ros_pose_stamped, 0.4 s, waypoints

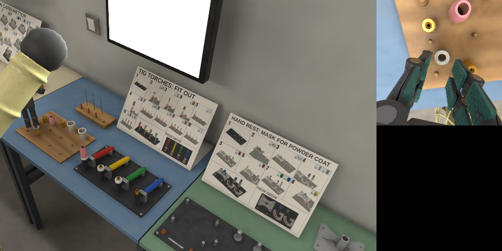R 577 106 61, 0 0 -100, -42 -91 0, 33. Base. Camera 21 -1010 1026, 66 39 -64, 57 -81 10
pose: {position: {x: 0.5769, y: 0.1057, z: 0.0612}, orientation: {x: -0.976, y: 0.216, z: 0.000, w: 0.001}}
gripper: {position: 0.0334}
base: {forward: 0.0000, left: 0.0000, turn_left: 0.000}

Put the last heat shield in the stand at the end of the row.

pose: {position: {x: 0.5777, y: 0.1049, z: 0.0274}, orientation: {x: -0.976, y: 0.216, z: 0.000, w: 0.001}}
base: {forward: 0.0001, left: 0.0000, turn_left: 0.000}
